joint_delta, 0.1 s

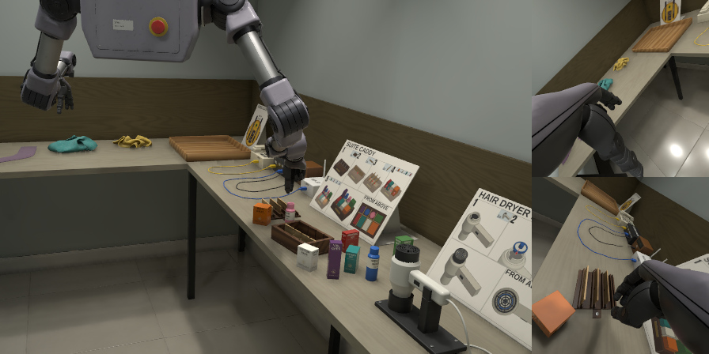R joints -31 30 99 12 -30 25, 308 -445 125, 2 1 -100, 99 -15 2, 9, tips 15 35 124, 22 59 125, 5 59 125, -11 40 66, -27 38 60. L joints 23 23 88 24 -73 -1, 592 425 327, 0 0 -100, -100 0 0, 96, tips 15 12 123, 26 -105 124, 5 -106 125, -16 -106 122, -40 -102 103. Torso joints 678. Base. Camera -1449 -273 668, 96 -5 -28, -4 -100 5

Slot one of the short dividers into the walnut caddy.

R554439476354425661499t500501500i500500500m500501500r500500499l500500500 L500500500500500500500 B500500500
